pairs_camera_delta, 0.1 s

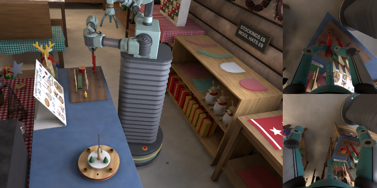R -285 -623 2036, -10 80 59, 0 59 -81, 142, tips 0 -82 147, 71 41 147, -71 41 147. L -404 -374 1906, -10 80 59, 99 13 -1, 12, tips 0 11 146, 13 -7 146, -13 -8 146. Base. Camera 1066, 10 -80 -59

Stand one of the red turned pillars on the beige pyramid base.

R: position x=+0 y=+0 z=+0 rotation rx=+0.1 ry=+0.0 rz=+0.0 index index_x=+0 index_y=+0 index_z=+0 middle middle_x=+0 middle_y=+0 middle_z=+0 | L: position x=+0 y=-4 z=-3 grip=+16 thumb thumb_x=+0 thumb_y=-28 thumb_z=-20 index index_x=-36 index_y=+19 index_z=-32 middle middle_x=+34 middle_y=+20 middle_z=-30 | base forward=+0 left=+0 turn_left=+0.0
